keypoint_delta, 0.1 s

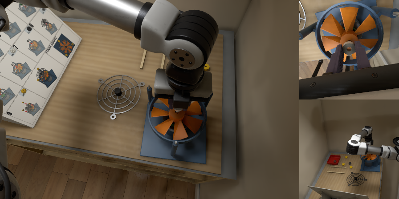R 46 431 195, 0 100 0, 99 0 -13, 24. Base. Camera 605, -6 90 44, 100 6 0

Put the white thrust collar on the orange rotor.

R499503499525500497478500503 B500500500
